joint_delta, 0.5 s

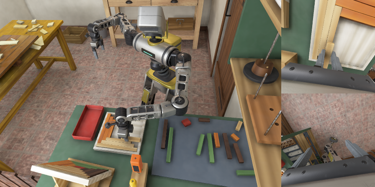R joints 90 120 -76 131 -81 101 -108, 199 -453 175, 0 0 -100, -87 -50 0, 110. L joints 81 38 -84 79 -97 90 -14, 526 215 73, 0 0 -100, -81 -58 0, 21. Torso joints 429. Base. Camera 828 750 1049, -44 -53 -72, -71 70 -8

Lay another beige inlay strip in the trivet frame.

L499364493395486491531491
